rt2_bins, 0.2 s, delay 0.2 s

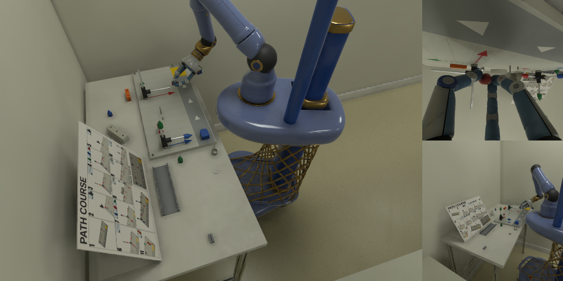R 428 -132 80, 61 56 -56, -41 83 39, 9, tips 0 -29 146, 4 2 147, -4 2 147. Base. Camera 207 883 868, 4 -64 -77, -100 -4 -1

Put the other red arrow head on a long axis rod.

0 129 128 125 128 130 130 237 128 128 128 128 128 128 128 128 128 128 128 128
